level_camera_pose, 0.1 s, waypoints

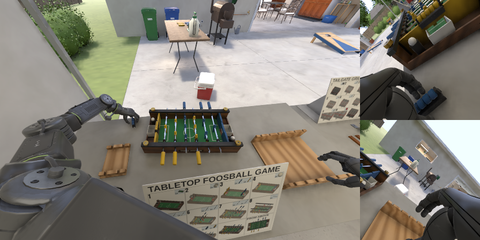R 473 392 139, 1 91 41, 2 -41 91, 46, tips 13 10 104, 20 68 105, 5 69 105, -8 34 55, -18 32 50. L -306 588 508, 0 100 0, -95 0 -31, 36, tips 13 -15 105, 20 -64 105, 6 -63 105, -8 -33 55, -17 -33 50. Base. Camera 610, 0 75 66, 100 0 0
R618598285501591541502459591046t500500500i500500500m500500500r500500500l500500500 L423647377500600500405500469036t500500500i500500500m500500500r500500500l500500500 B500500500

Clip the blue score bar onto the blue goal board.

R618598285501591541502459591047m499500500 L424647377500600500405500469018t500489500i500510500m500511500
